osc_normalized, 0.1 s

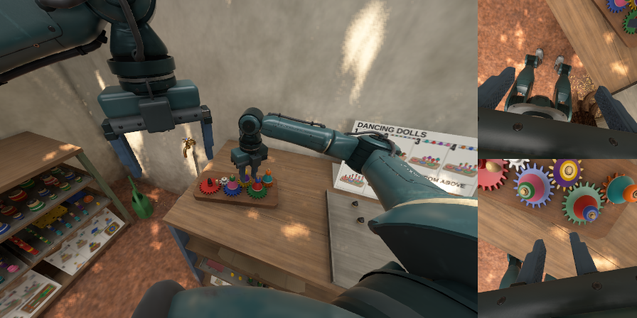R 467 -219 152, -1 2 -100, 8 -100 -2, 34. L 352 -14 377, 0 0 -100, 0 -100 0, 110. Base. Camera 109 -33 550, 72 -30 -62, -39 -92 0

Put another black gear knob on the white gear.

[-0.096, -0.094, -0.012, 0.005, 0.008, -0.104, 0.38, 0.000, 0.000, 0.000, 0.000, 0.000, 0.000, -1.00, 0.000, 0.000, 0.000]
